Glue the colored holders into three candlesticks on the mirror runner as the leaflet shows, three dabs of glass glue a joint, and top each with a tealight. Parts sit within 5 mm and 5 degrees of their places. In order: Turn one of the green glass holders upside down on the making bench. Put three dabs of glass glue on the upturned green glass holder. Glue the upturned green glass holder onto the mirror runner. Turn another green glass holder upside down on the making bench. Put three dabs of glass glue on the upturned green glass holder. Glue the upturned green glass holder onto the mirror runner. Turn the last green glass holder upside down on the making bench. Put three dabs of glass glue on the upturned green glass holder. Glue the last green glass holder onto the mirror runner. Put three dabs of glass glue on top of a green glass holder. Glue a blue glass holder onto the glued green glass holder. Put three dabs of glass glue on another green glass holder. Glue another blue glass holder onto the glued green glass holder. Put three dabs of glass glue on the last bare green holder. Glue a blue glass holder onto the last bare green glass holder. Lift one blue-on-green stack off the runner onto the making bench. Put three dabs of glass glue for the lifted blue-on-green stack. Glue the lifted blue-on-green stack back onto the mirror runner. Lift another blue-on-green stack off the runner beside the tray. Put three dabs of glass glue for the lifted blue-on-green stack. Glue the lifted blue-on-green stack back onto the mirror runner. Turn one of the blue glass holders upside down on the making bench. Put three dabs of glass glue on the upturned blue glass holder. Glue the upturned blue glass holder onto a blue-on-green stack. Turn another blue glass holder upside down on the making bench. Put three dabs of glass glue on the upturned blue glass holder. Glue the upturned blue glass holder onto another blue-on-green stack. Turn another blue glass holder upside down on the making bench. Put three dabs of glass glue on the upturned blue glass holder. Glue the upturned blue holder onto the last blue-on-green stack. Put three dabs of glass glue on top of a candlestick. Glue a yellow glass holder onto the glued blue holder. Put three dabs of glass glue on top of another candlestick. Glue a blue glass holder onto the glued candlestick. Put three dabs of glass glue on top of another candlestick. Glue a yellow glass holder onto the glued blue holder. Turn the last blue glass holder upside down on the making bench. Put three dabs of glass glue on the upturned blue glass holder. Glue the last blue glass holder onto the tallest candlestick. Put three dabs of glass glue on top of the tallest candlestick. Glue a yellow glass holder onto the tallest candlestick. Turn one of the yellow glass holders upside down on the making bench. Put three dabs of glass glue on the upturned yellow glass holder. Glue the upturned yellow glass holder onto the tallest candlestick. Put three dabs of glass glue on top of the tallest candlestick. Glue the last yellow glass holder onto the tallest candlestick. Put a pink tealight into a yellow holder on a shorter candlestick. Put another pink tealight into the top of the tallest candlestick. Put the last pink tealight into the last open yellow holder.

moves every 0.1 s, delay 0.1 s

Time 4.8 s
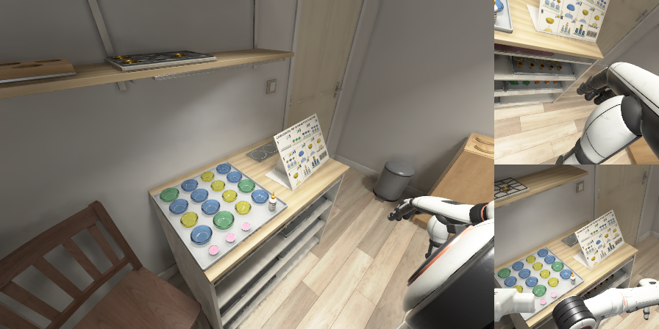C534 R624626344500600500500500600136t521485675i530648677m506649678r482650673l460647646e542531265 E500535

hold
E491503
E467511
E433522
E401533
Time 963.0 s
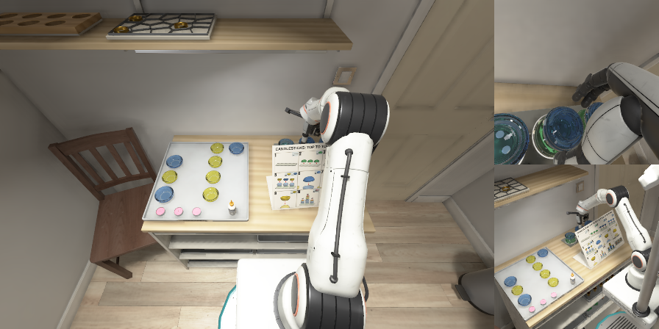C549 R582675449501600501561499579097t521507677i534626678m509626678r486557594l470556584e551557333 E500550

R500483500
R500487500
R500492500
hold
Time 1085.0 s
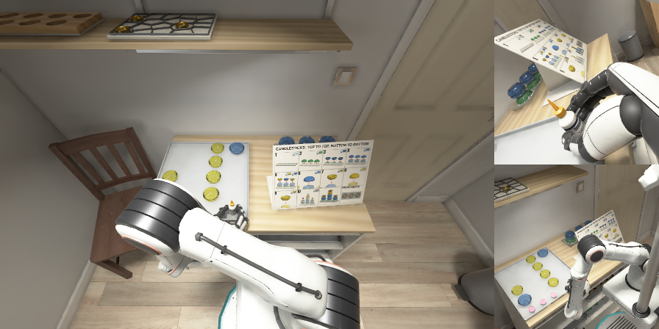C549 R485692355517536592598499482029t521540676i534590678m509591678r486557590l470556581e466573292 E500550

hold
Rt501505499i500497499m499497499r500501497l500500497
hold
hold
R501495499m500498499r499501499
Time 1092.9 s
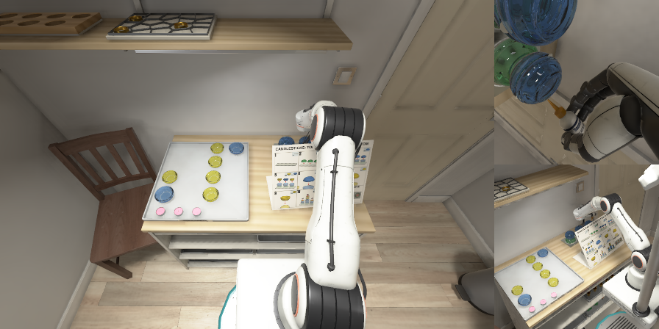C549 R623665453595531492499530595028t522540676i534589678m509590678r485559584l469557576e551572343 E500550

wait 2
Rt501507499i499496499
Rt501511498i499494498m500496499r500501499l501501499
Rt502513498i499493498m500495499r500502498l501501498
Rt501513497r500501497l500501498
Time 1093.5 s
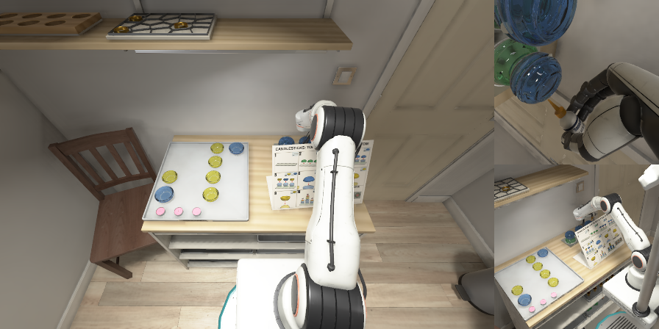C549 R623664453595531492499530595027t522541677i534589678m509590678r485559583l469558575e551572343 E500550

Ri499493498m500494498r500501497l500501498
hold
hold
R499500498
R498502497
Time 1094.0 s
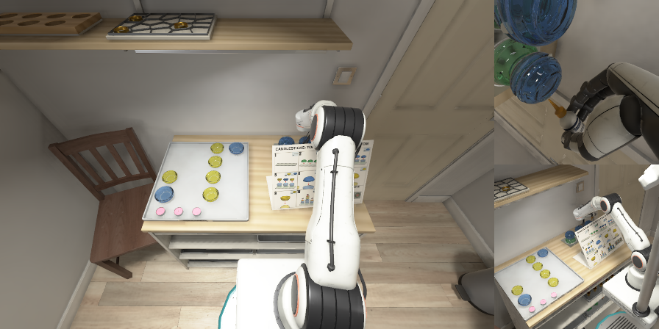C549 R623664453595531492499530596027t522541677i534589678m509590678r486560580l469559573e551572343 E500550

R497503497
R497503497
R498502498
R498501499
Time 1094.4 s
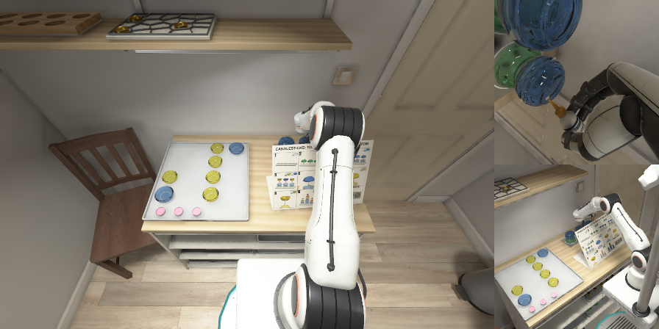C549 R622666452595531492499530596027t522541677i534589678m509590678r486560580l469559573e551572343 E500550

hold
hold
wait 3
R501497499t501510497i499494498m500495498r500501499l500500499
R501494499t501508498m500496499
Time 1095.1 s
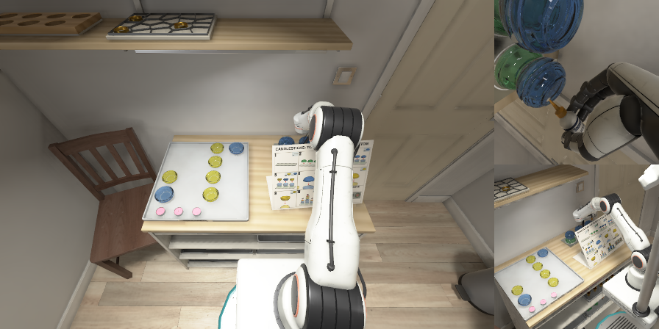C549 R621666452595531492499530595027t522541677i534589678m509590678r486560580l469559573e551572344 E500550

R500493501i499495499m500497499
R498494504t501507499i499496499
R493497506l501500501
R489499507501500500500t500506499r500500501
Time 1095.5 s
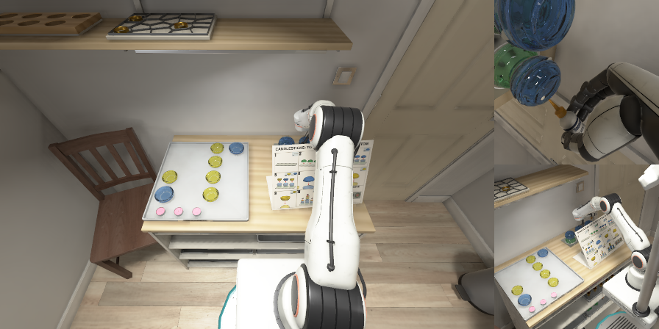C549 R621664453595531492499530596028t522540677i534589678m509590678r486561580l468559572e550572343 E500550

R490500506m500498499l501499502
R494500503i500496499r500499502
R497500501
Ri499497499l501500501
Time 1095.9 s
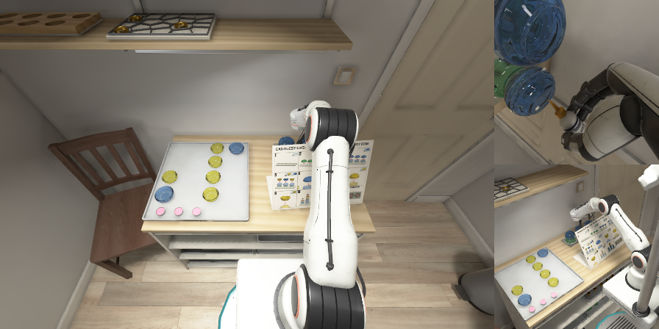C549 R617665456595531492499529596028t522540677i534589678m510590678r486560582l469558574e549573345 E500550

R500499499t501506499i499497499l501500501
hold
Rt501507498i500496499m499497499r500499501
Rt501511497i499494498m499495498
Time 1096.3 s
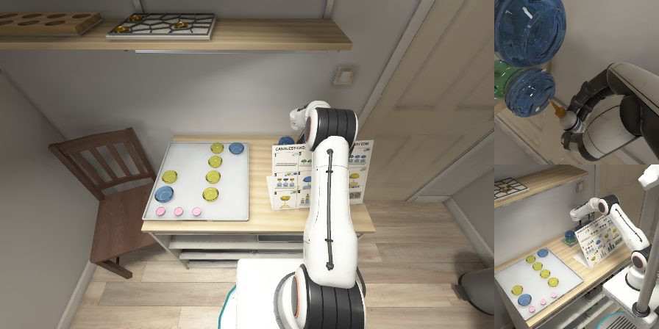C549 R617665456595531492499529596028t522540677i534589678m510590678r486560582l469558575e549574345 E500550

Rt501513497i499493498m500494498r499501499l500501499
Rm500494498r499501497l500501498
hold
Rr500501498
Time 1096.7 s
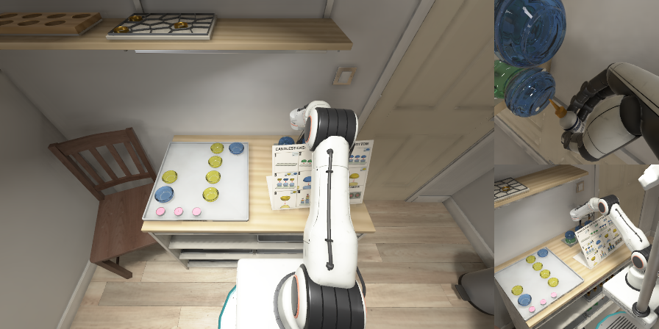C549 R617665456595531492499529596027t522541677i534589678m509590678r485560581l469559573e549574345 E500550

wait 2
R500500499
R500501499
R499502499
R499501499
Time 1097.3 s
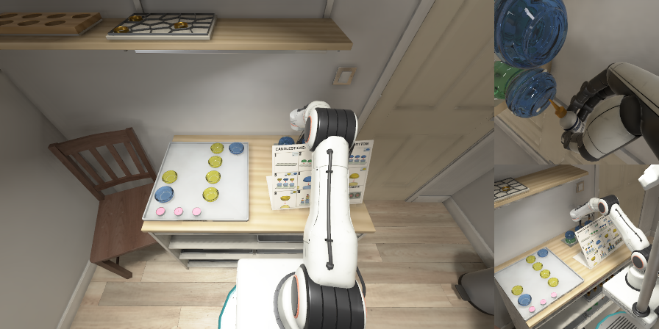C549 R617666456595531492499529596027t522541677i534589678m509589678r486561580l469559573e549574345 E500550

R499501499
R499500499
hold
hold
